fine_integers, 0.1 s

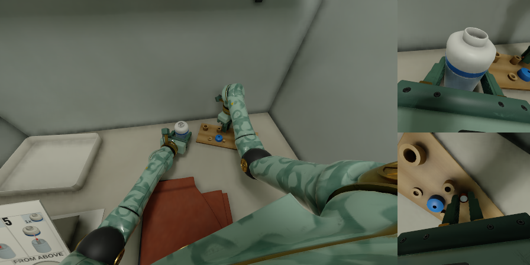R 524 -351 35, 0 -1 -100, 40 -92 1, 18. L 579 -140 41, 70 -65 -30, -68 -74 0, 63. Base. Camera 126 -30 600, 58 -25 -77, -39 -92 0
52371,-35148,3529,30709,6341,37,1839,57856,-14021,4134,20798,-8100,15344,6277,0,0,0

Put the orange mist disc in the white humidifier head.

52894,-32585,5807,30748,6352,13,6,57852,-14011,4133,20807,-8101,15326,5277,1,3,2
